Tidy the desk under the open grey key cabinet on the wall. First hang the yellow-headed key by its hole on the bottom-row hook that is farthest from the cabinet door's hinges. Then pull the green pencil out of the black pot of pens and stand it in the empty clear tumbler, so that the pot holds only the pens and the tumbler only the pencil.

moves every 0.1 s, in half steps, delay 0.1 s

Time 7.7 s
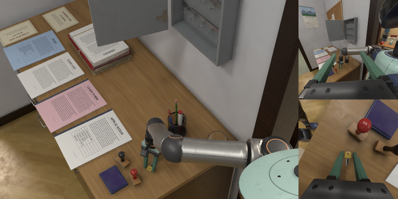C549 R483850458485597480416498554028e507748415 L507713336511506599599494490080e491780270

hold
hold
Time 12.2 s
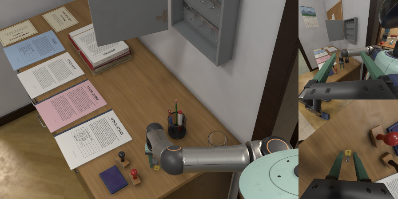C549 R491848459500600497401500512028e506747404 L507713336511506599599494490080e491780270

R500508500
R502508500
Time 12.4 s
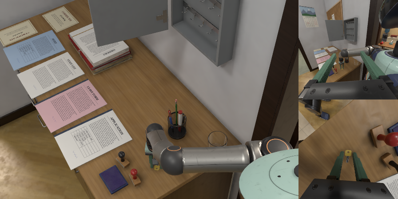C549 R491849459500600497401500512028e506748405 L507713336511506599599494490080e491780270

R502506500
R500506500
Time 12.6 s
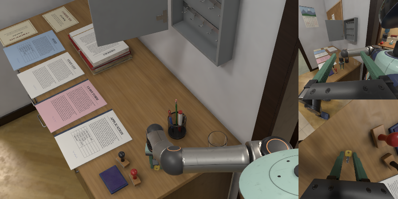C549 R491850459500600497401500512028e506748405 L507713336511506599599494490080e491780270

R500506498
R500506498
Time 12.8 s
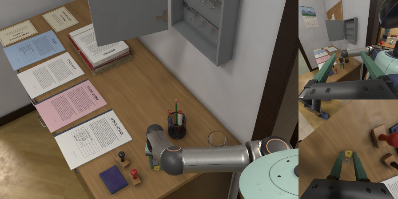C549 R491851459500600497401500512028e506749405 L507713336511506599599494490080e491780270

R500508500
R500500500
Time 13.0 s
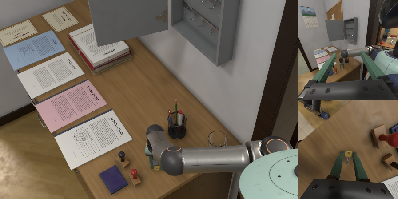C549 R491851459500600498401500512028e506749405 L507713336511506599599494490080e491780270

hold
hold
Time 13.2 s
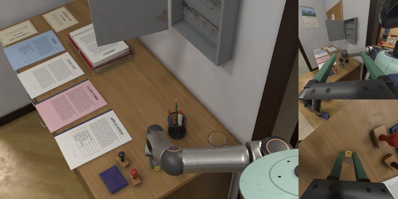C549 R491851459500600497401500512028e506749405 L507713337511506599599494490080e491780270

hold
hold
hold
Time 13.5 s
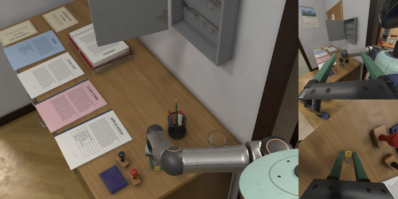C549 R491851459500600497401500512028e506749405 L507713336511506599599494490080e491780270

R500502500
R500502500500500500491
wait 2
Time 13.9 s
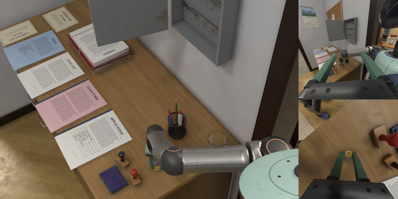C549 R491851459500600497401500513023e506749405 L507713336511506599599494490080e491780270

hold
R498502500500500502496
hold
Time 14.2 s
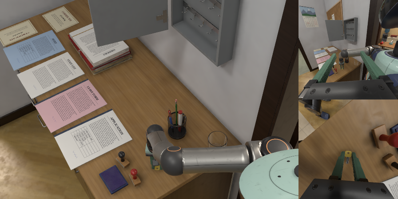C549 R491851459500600497401500513022e506749405 L507713336511506599599494490080e491780270

hold
R498478500502506498500
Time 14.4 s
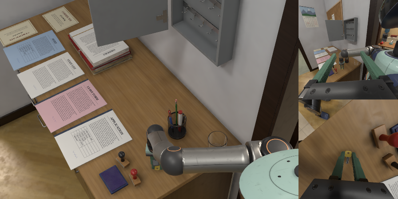C549 R491851459499600497401500513022e506749405 L507713336511506599599494490080e491780270

R500452500502514496500
R504426504502520496500
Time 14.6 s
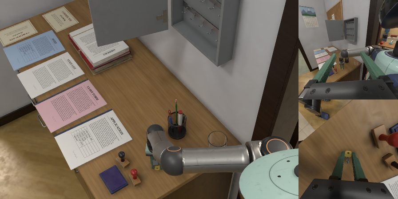C549 R491849459500600498401500514022e506748404 L507713337511506599599494490080e491780270

R508412510504528494500
R513418513506540490500
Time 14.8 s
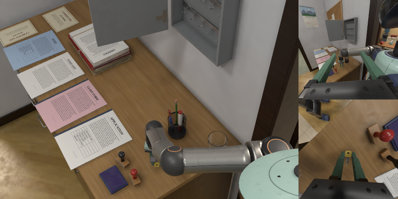C549 R491839460502600499403502524022e507741401 L507713336511506599599494490080e491780270

R517434513507550488500
R519444517511554487500
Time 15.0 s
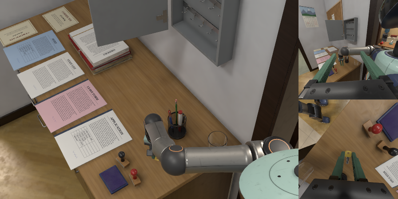C549 R493832461505600500407504535022e507740399 L507713336511506599599494490080e491780270

R519444519513554487500
R521444521514556489500
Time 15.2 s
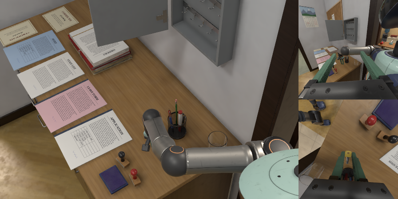C549 R495826463510599503416507553022e507739398 L507713336511506599599494490080e491780270

R521446523514556489500
R523448523516554491500
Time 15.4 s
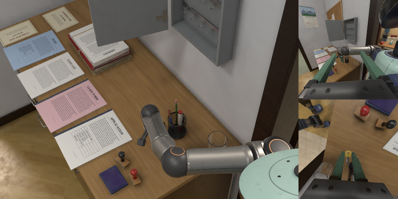C549 R497820465515599506429507570022e508738397 L507713336511506599599494490080e491780270

R523446523520554491500
R521446523520554491500
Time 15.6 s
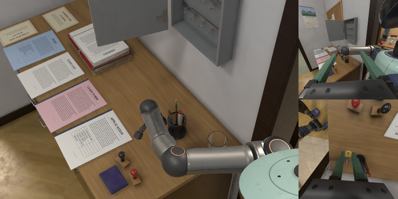C549 R499814468520598508445504584022e508737397 L507713337511506599599494490080e491780270

R521448523520554493500
R521448523522554493500
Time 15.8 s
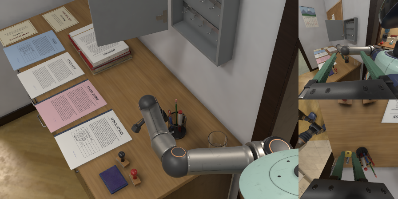C549 R501808470525596511464499593022e508737397 L507713336511506599599494490080e491780270

R521446523524552495500
R523446523526552495500
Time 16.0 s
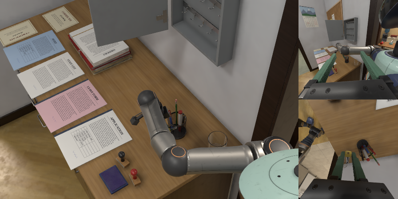C549 R504802472530595513483492598022e508737397 L507713337511506599599494490080e491780270

R523448521526552495500
R521448521528552495500
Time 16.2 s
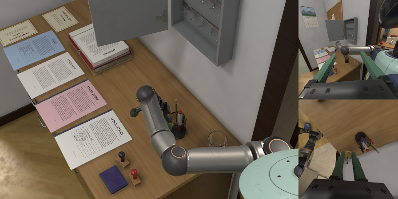C549 R507795475536592516506480598022e507737398 L507713336511506599599494490080e491780270

R521446523530552497500
R519448523530550499500
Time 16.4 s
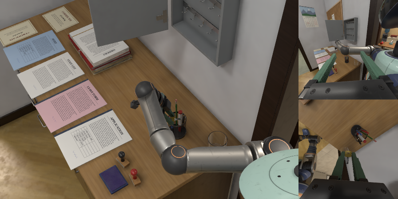C549 R508790477539590518520472594022e507737399 L507713336511506599599494490080e491780270

R519448523532548498500
R521448523532546498500
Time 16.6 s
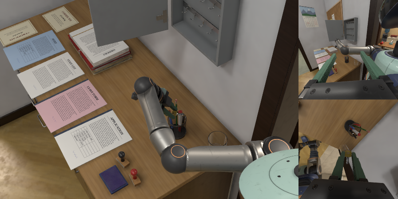C549 R510785480544588520537462585022e507738400 L507713336511506599599494490080e491780270

R521446523534548498500
R521446523536548500500
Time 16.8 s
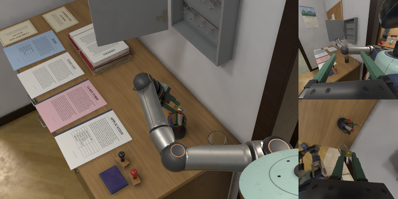C549 R513777483549584523554450568022e507738403 L507713336511506599599494490080e491780270

R519450523536544500500
R519448523538544500500
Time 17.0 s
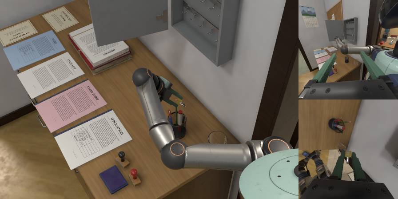C549 R515773485552581525562444554022e507739404 L507713336511506599599494490080e491780270

R519448523538544502500
R521448523540542502500
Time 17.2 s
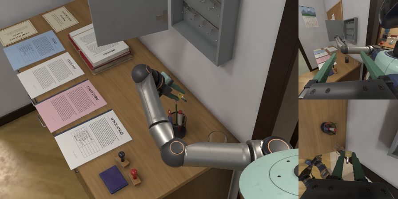C549 R517767487557578527570437535022e507739407 L507713336511506599599494490080e491780270

R521448525542540502500
R519448525542540504500
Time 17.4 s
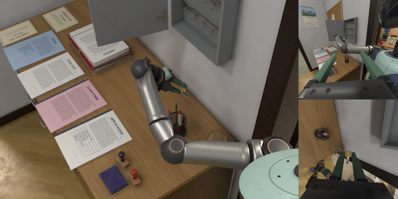C549 R519762490560574529574434514022e507739409 L507713336511506599599494490080e491780270

R519448525542538504500
R521448525544538504500
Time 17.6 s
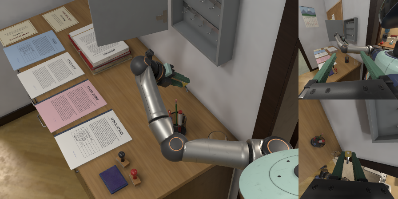C549 R522754493565569532575436486022e507740414 L507713336511506599599494490080e491780270

R521450525544536506500e505496524
R519448525546536506500e505492530
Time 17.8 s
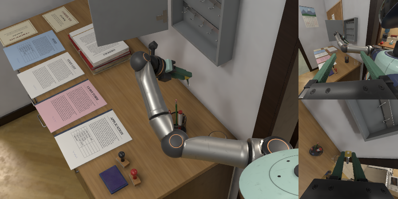C549 R523750495568566533574439471022e508740415 L507713336511506599599494490080e491780270

R521446525548534506500
R521448527548532506500
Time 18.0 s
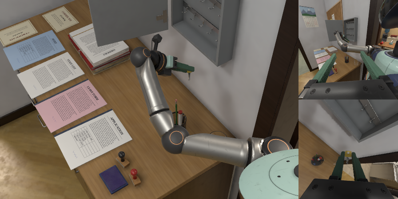C549 R525745498571562535570447451022e508739418 L507713336511506599599494490080e491780270

R521450527548530506500
R529454527548530508500
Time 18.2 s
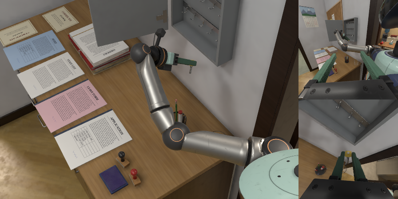C549 R528739501574557537564459435022e509739422 L507713336511506599599494490080e491780270

R535462526548528508500
R537470526544524508500
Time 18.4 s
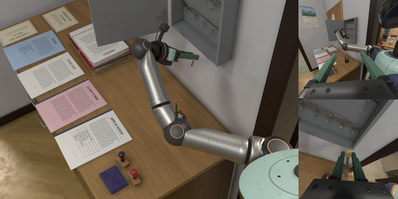C549 R532733504577551538554478419022e510739427 L507713336511506599599494490080e491780270

R535478526538520506500
R531488521524512503500
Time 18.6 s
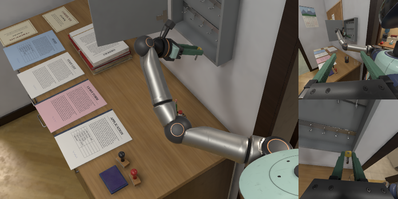C549 R535730507579548539549490413022e510740428 L507713336511506599599494490080e491780270

R527494517
R514498509
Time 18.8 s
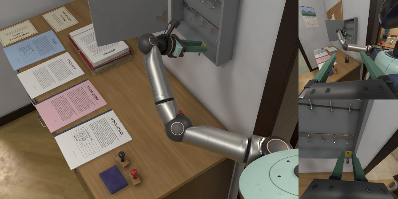C549 R538729509580545540544500410022e511741430 L507713336511506599599494490080e491780270

R506500504
hold
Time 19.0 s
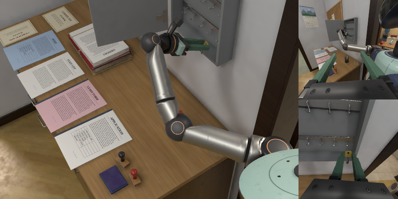C549 R540729510580544540544500410022e511741430 L507713336511506599599494490080e491780270

hold
hold
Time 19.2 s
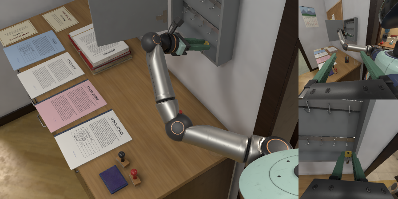C549 R540729510580544540544500410022e511741430 L507713336511506599599494490080e491780270

R513496511
R525494523
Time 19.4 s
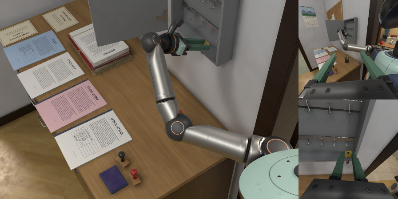C549 R540729511580544540544500410022e511741430 L507713336511506599599494490080e491780270

R531496525
R527500521
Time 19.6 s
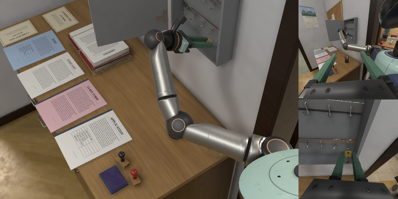C549 R544728513580545540544500410022e512741432 L507713336511506599599494490080e491780270

R521504515
R516506509
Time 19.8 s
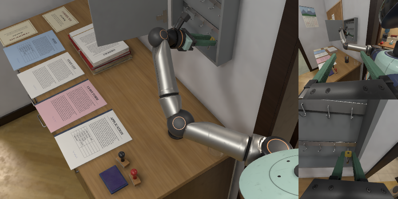C549 R547728516580545540544500410022e513741434 L507713336511506599599494490080e491780270

R510504506
hold
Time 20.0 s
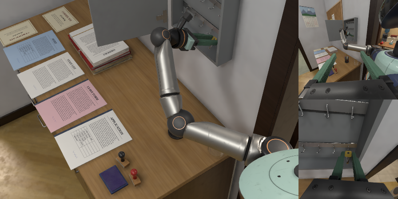C549 R548729516580544540544500410022e513741434 L507713336511506599599494490080e491780270

R500500500498500500500
R500500500
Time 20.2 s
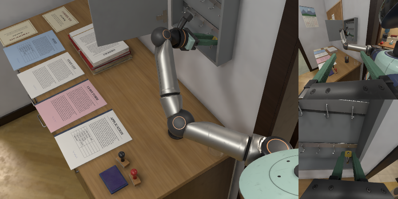C549 R548729516580544540544500410022e513741435 L507713336511506599599494490080e491780270

hold
hold
R502504500
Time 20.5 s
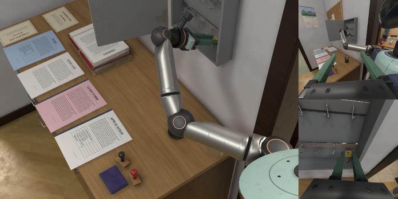C549 R548729517580545539544499410022e513741435 L507713336511506599599494490080e491780270

R504508500
R504508502
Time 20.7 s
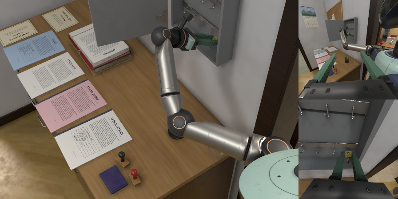C549 R549729516580545539544500410022e513742435 L507713336511506599599494490080e491780270

R504508502
R506508504
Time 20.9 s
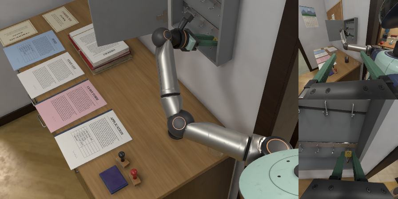C549 R549730517580545539544500410022e513742435 L507713336511506599599494490080e491780270

R506508504
R508508504
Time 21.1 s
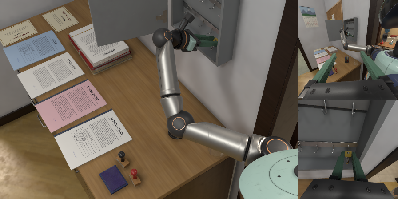C549 R550731517580545540544500410022e513742435 L507713336511506599599494490080e491780270

R508508504
R508506506
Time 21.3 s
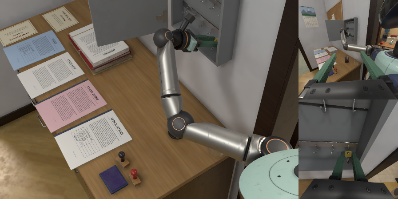C549 R550732517580545539544499410022e513743435 L507713336511506599599494490080e491780270

R508504506
hold
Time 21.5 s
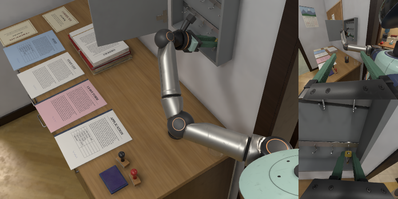C549 R551732518580545539544499410022e513744435 L507713336511506599599494490080e491780270

hold
hold
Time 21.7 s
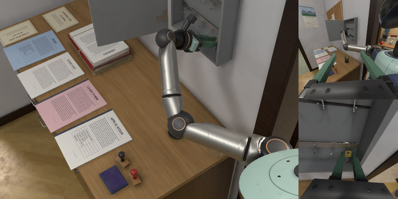C549 R552733518580545540544499410022e513744435 L507713336511506599599494490080e491780270

R500500500500500500514
R500500500500500500510
hold
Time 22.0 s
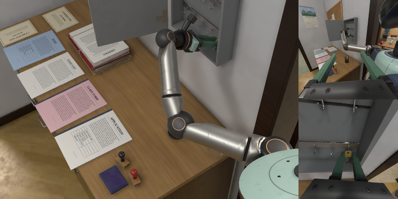C549 R552733518580545540544499410025e513744435 L507713336511506599599494490080e491780270

hold
R490498494
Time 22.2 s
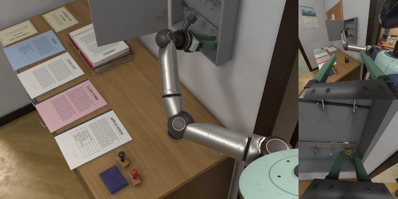C549 R552733518580545540544499410032e513744435 L507713336511506599599494490080e491780270

R471494485
R449494474498496502500
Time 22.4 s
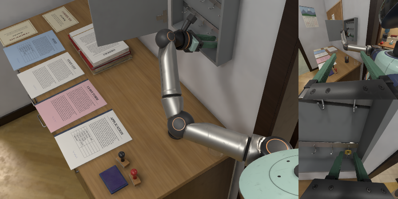C549 R551733518580545539544499410032e513744435 L507713336511506599599494490080e491780270

R430500467494486504500
R424512466490480506500
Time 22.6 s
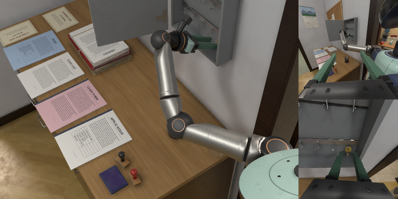C549 R544732515579546541547499412032e511743431 L507713337511506599599494490080e491780270

R426528467488476509500
R439548477486472511500
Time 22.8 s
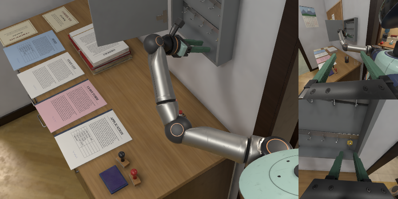C549 R536734511574550545554497416032e509743425 L507713336511506599599494490080e491780270

R453570488486468511500
R462584494486466509504
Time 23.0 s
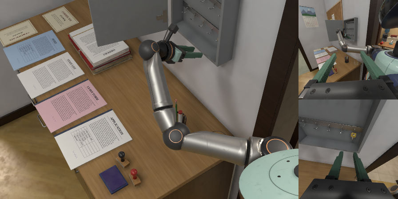C549 R531738509569553549561496421032e509743422 L507713336511506599599494490080e491780270

R466586498488466509500e489526442
R468586498488466509500
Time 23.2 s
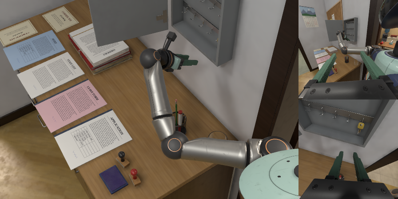C549 R526749508558559556573494432036e507748413 L507713336511506599599494490080e491780270

R468590498490464508500
R470590497490464506500
